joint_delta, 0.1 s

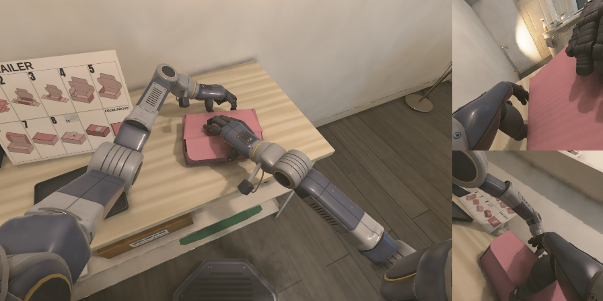R joints 62 32 -99 111 30 -27 2, 474 22 103, 44 45 -78, 55 55 63, 96, tips 17 -15 122, 21 106 124, 4 106 125, -12 107 122, -28 104 103. L joints 5 60 -28 31 79 -73 -70, 641 6 54, -5 -36 -93, -32 89 -32, 47, tips 11 -16 124, 24 -77 126, 7 -77 125, -10 -40 66, -21 -39 60. Torso joints 584. Base. Head 0 55. Camera 106 0 594, 57 0 -82, 0 -100 0

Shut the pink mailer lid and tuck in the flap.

R387538614480516434528493t494508502i500500500m501499500l500501499 L502494499512498503508501t508500500i500500500r500500499l500500500 B500500500
